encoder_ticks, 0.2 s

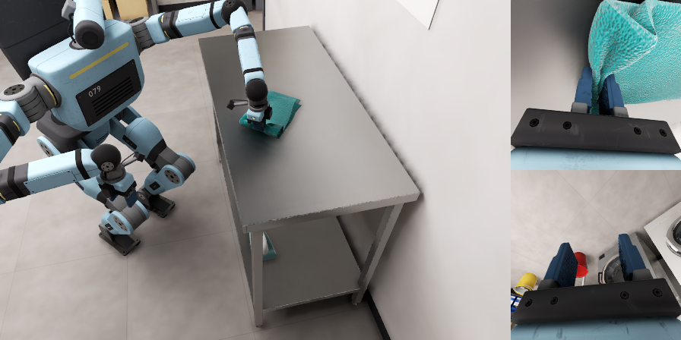R joints 97 61 -92 113 -85 93 -48, 532 -340 974, 0 0 -100, 98 18 0, 56. L joints 109 24 -117 79 107 -83 60, 691 193 952, -4 16 -99, -19 97 16, 13. Torso joints 185. Camera 1281 -736 1887, -37 57 -73, 84 54 -1
3151,2741,1003,3332,1077,3102,1499,56,3286,2323,711,2947,3262,1102,2730,13,185

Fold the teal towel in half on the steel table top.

3150,2741,1003,3332,1076,3101,1499,56,3273,2308,709,2936,3256,1108,2737,44,185
